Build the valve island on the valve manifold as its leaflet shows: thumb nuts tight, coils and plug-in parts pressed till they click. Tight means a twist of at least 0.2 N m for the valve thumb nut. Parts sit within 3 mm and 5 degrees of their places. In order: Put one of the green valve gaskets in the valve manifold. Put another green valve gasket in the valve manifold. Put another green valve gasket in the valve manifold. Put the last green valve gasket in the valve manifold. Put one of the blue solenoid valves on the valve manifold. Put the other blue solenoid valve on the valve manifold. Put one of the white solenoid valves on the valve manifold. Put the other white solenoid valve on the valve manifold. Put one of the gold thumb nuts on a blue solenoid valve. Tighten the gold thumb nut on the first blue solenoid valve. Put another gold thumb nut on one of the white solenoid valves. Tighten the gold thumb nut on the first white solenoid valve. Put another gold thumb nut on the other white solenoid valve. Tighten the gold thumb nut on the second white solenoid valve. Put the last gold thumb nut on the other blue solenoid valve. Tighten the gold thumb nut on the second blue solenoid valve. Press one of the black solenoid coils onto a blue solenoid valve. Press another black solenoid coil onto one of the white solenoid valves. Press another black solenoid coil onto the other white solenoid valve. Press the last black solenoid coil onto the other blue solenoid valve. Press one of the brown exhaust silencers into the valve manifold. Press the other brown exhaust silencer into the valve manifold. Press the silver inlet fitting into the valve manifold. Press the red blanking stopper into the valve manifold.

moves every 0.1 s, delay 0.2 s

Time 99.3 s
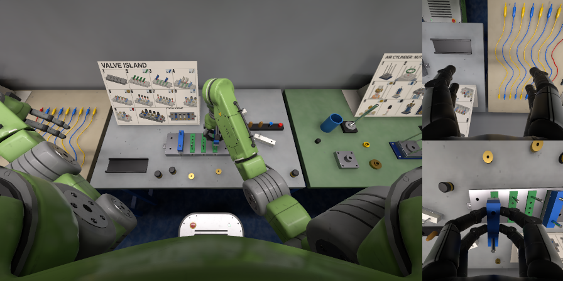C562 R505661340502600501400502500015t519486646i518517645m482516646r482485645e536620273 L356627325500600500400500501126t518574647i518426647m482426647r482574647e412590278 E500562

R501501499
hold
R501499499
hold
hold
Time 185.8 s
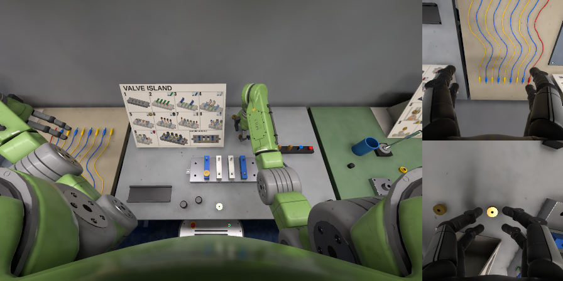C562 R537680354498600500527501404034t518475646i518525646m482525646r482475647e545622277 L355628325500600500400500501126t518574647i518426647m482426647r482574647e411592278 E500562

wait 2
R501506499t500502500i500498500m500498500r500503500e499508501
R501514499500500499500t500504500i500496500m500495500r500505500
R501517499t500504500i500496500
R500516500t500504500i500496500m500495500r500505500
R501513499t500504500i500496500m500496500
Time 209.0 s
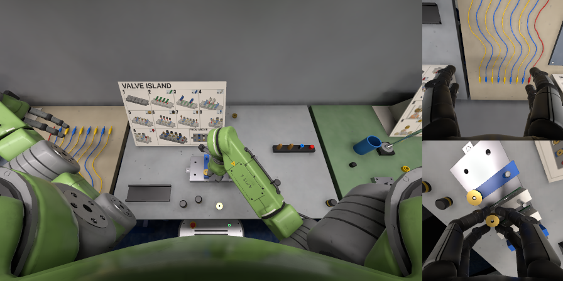C562 R507669303500600499554501584005t519491647i518511647m482511647r482488646e552611240 L355625325500600500400500501126t518574647i518426647m482426647r482574647e411589278 E500562

R501500499500503500500t500506496i500489494m500488494r500511495e499504501
R501500500500507500500t500514492i500478487m500478487r500521488
R500500500500517500500t500521487i500469480m500469480r500530481
R500499500500529500500t500523487i500469480m500469480r500530481
R500499500500541500500t500525485i500466476m500466476r500533477
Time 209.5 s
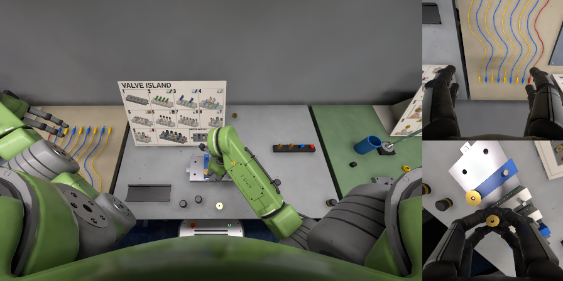C562 R508668303500600498559501581000t519494646i518505646m482505646r482494646e552611240 L355625325500600500400500501126t518574647i518426647m482426647r482574647e411589279 E500562

R500499500501549500500t500527483i500463473m500463473r500536474
R500499500501552500500t499528481i500462470m500460468r500539470
R500499500500554500500m500462470r500537471
R500499500500554500500
R500499501500554500500
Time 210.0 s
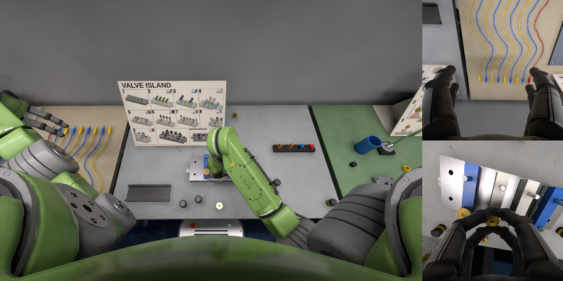C562 R508669303499600499599501517000t519497645i518504645m482502645r482496644e552616241 L355624325500600500400500501126t518574647i518426647m482426647r482574647e411589279 E500562

R500499500500554500500
R500499500500554500500m500461469
R501499500500553500500r500536472
R501499500500553500500
R500499500500554500500
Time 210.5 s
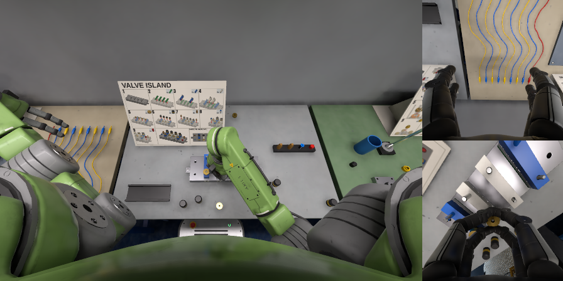C562 R507669303499600500566501425000t519497645i518503645m482504646r482497644e551622242 L355625325500600500400500501126t518574647i518426647m482426647r482574647e411589279 E500562

R500499500500554500500
R500499500500554500500
R500499500500554499500m500459467e499503502
R500499500500554499500e500498501
R500499500500553500500e500498500
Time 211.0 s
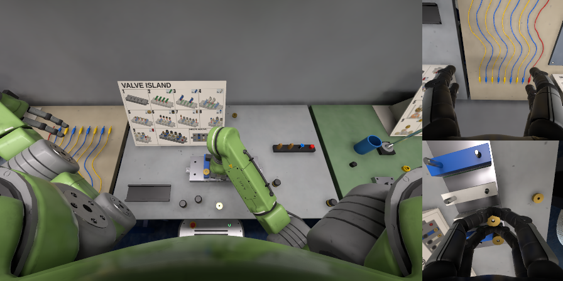C562 R507669303499600501472501404000t519497646i518503645m482505647r482497644e550627243 L355624325500600500400500501126t518574647i518426647m482426647r482574647e411589279 E500562

R500499500500553500500i500462470
R500499500500554500500e499502501
R500499500500554500500r500535473e500499500
R500499500500554500500e500500500
R500499500501554500500e500500500
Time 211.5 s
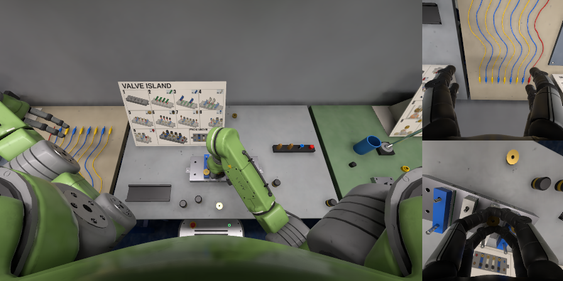C562 R508670303501600501404501473000t519496646i518502644m482504646r482498643e550628243 L355625325500600500400500501126t518574647i518426647m482426647r482574647e411589279 E500562

R500499500501553500500e500500500
R500499500500553500500t500530479e499501501
R500499500500554501500i500464472e499501501
R500499500500554501500m500458466e500500500
R501499500500552500500
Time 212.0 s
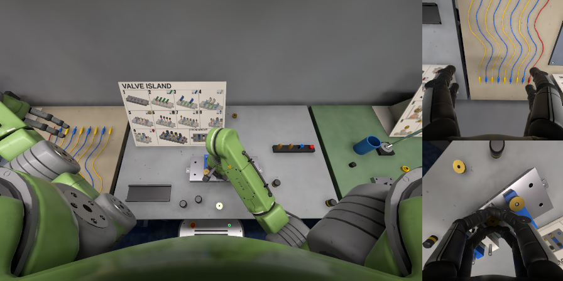C562 R507670303502600500425502567000t519495646i518501644m482506647r482498643e550628243 L355626325500600500400500501126t518574647i518426647m482426647r482574647e411589279 E500562

R500499500500547500500
R500499499501539500500
R500499499501522500500
R500499500500507500500t499532478
hold
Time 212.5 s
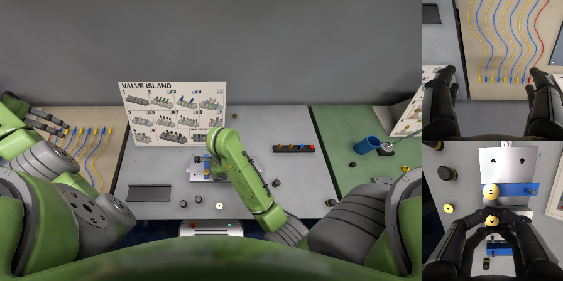C562 R507670303501600499506501600000t519494647i518501644m482506647r482498643e550631243 L355625325500600500400500501126t518574647i518426647m482426647r482574647e411589278 E500562

R500499499
Ri500464472m500459467r500534474
R500498499t500523485i500474482m500469477r500524483
R500497500500497501500t500505495i500496496m500491492r500503497
R500497500501491501500t500492499i500513502m500508498r500486503
R500498499501484500500t499492499i500515503m500509499r500484504
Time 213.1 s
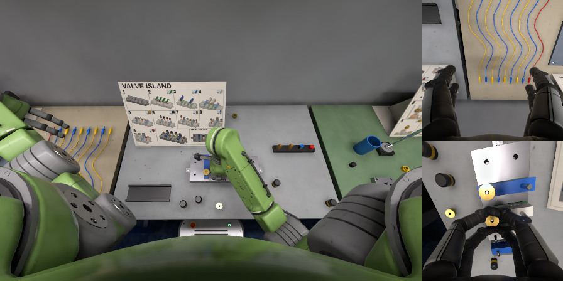C562 R507669303501600499512501599000t519493647i518501644m482507648r482499643e549631244 L355625325500600500400500501126t518574647i518426647m482426647r482574647e411589278 E500562

R500498498500468500500t499493501r500487504
R501500498500453500500r500489503
R501500499500446500500
R501500499500445500500r500498501
R501500499500446500500r500501500
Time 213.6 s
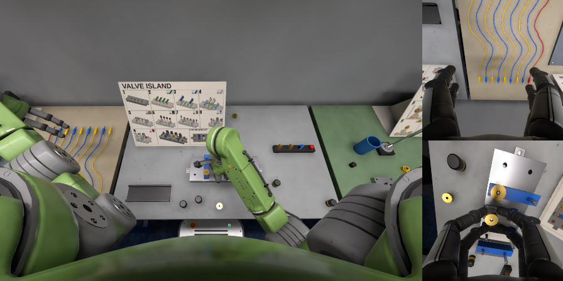C562 R507668303501600500465501594016t518484647i518515646m482516646r482484646e550629243 L355626325500600500400500501126t518574647i518426647m482426647r482574647e411589278 E500562

R502500499500446500500
R502499499501445500500
R501499499501445500500
R500499499500445500500
R500500499500446500500
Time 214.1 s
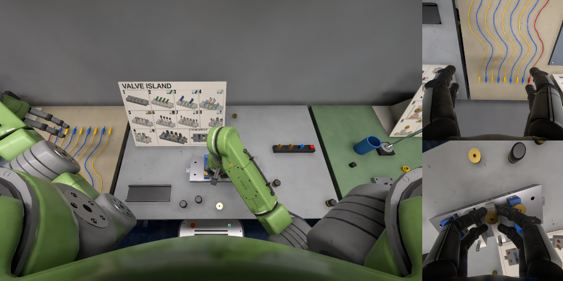C562 R508668303501600501402501517017t518483647i518516646m482517646r482483647e551624242 L355625325500600500400500501126t518574647i518426647m482426647r482574647e411589278 E500562

R501500499501446500500
R501500499501445500500
R501499499500445500500
R501499499500446500500e500498500
R501499499500446500500e500503500
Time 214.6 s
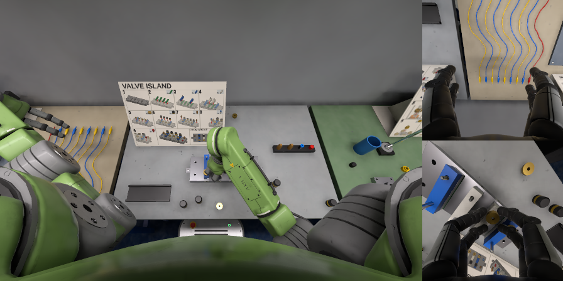C562 R507668303500600502428501431017t518483647i518516646m482517646r482483647e551619241 L355626325500600500400500501126t518574647i518426647m482426647r482574647e411589278 E500562

R501499499500445500500
R501499499501445500500
R501500499501445500500
R501500499500446500500
R501500499500446500500
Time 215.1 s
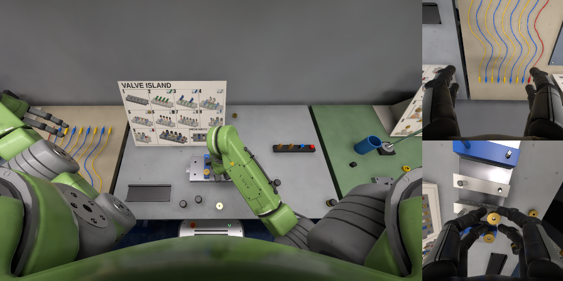C562 R507668303499600501533501406017t518483647i518516646m482517646r482483647e552616241 L355625325500600500400500501126t518574647i518426647m482426647r482574647e411589278 E500562

R501499499500445500500
R501499499500445500500
R501500499500445501500
R501500499501446501500
R501501499501446500500
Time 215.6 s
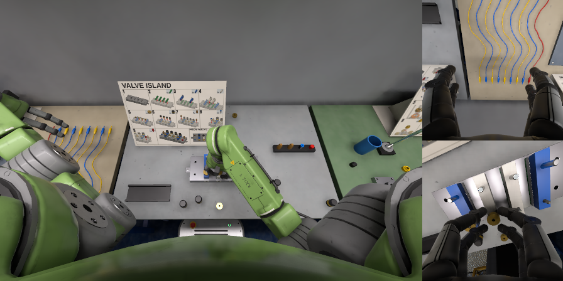C562 R507668303499600499598501480017t518483647i518516646m482517646r482483647e552611241 L355625325500600500400500501126t518574647i518426647m482426647r482574647e411589278 E500562

R501502499500447500500
R501502499500453500500
R501501499500462500500
R501501499500478500500
hold
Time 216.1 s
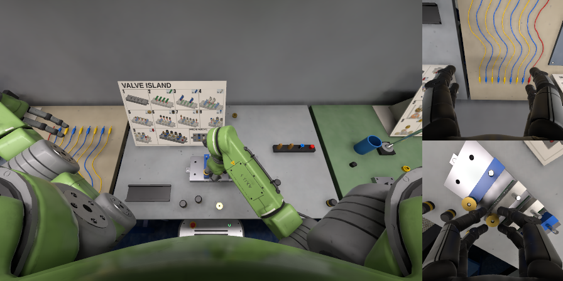C562 R507668303500600499570501571017t518483647i518516646m482517646r482483647e552611240 L355625325500600500400500501126t518574647i518426647m482426647r482574647e411589278 E500562

hold
hold
Rt500506499i500496500m500496500r500505500
hold
Rt500505500i500496500m500496500r500505500
Rt500504500i500496500m500496500r500505500
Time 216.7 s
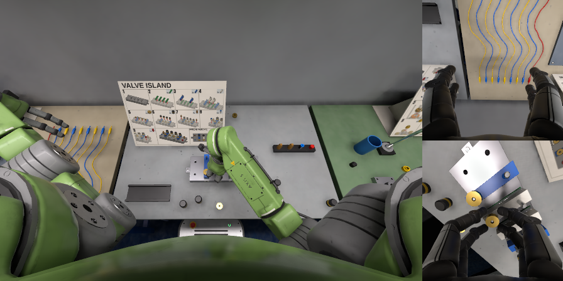C562 R507669303500600499555501583015t518485647i518516646m482516646r482484647e552611240 L355625325500600500400500501126t518574647i518426647m482426647r482574647e411589278 E500562

Rt500504500i500496500m500496500r500505500
Rt500505500i500496500m500496500r500501500
Rt500504500i500496500m500501500r500499499
Ri500496500m500501500
R501499499500501500500t501500500i500499500m500499500r500502500
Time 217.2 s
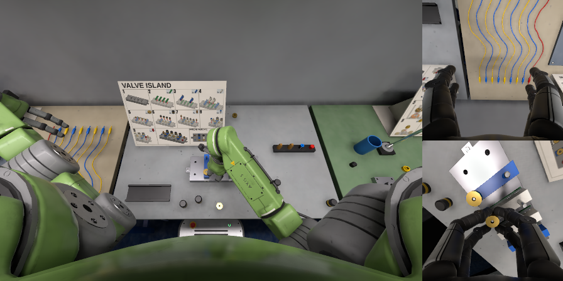C562 R507669303500600499556501583000t518493646i518509646m482511647r482489647e552611240 L355625325500600500400500501126t518574647i518426647m482426647r482574647e411589279 E500562

R502499499500504500500t500509495i500487493m500485494r500516494e500506500 Le500499500
R502499499500512500500t500515492i500479488m500477489r500524489
R502499499500523500500
R502498499501534500500t500517491i500477487m500479488r500522487
R501498499501545500500t500520489i500473484m500475485r500526484
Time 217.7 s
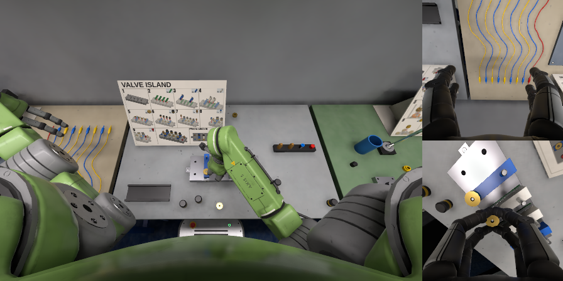C562 R508668303500600498563501578000t518495646i518506645m482506645r482494645e552612240 L355624325500600500400500501126t518574647i518426647m482426647r482574647e411588278 E500562

R501499499500551501500t500522487i500472482m500471482r500529481
R501499499500553501500t500525484i500469478m500468478r500533477
R501499499500553500500t499528481i500465474m500465474r500536473
R501499499500553500500t499529480i500464473m500465474r500536472
R501499500500553500500
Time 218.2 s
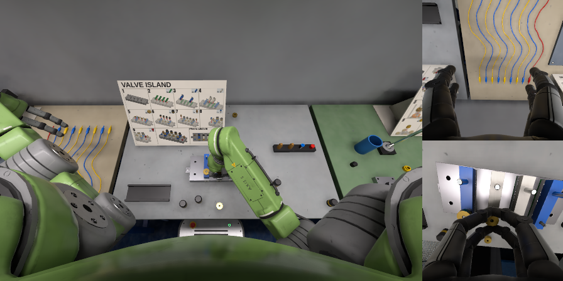C562 R508668303498600499600502505000t519497646i518502644m482503644r482496644e552617240 L355624325500600500400500501126t518574647i518426647m482426647r482574647e411588278 E500562

R501499500499553500500
R501499500499553500500
R501499500500553500500
R502499500500553500500t499530479m500466474
R502499500500553500500r500537471
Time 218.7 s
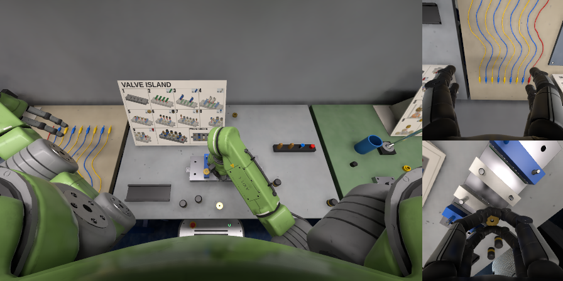C562 R508668303498600500558501418000t519495646i518503644m482502643r482497645e551622241 L355624325500600500400500501126t518574647i518426647m482426647r482574647e411588279 E500562

R501499501500553500500
R502499500500554500500e499501502
R502499500500554500500e500496500
R502500500500553500500
R502500500500553500500t500530479r500538470e499502501
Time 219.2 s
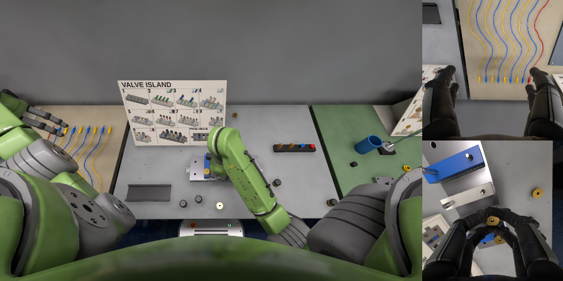C562 R508668303499600502461501408000t519495647i518502643m482502643r482496645e551627242 L356624325500600500400500501126t518574647i518426647m482426647r482574647e412588279 E500562

R502500500500553500500e500498501
R502500500500553500500e500497500
R502500500500553500500r500539469e500500500
R502500499500553500500e500501500
R502500499500553500500e500501500
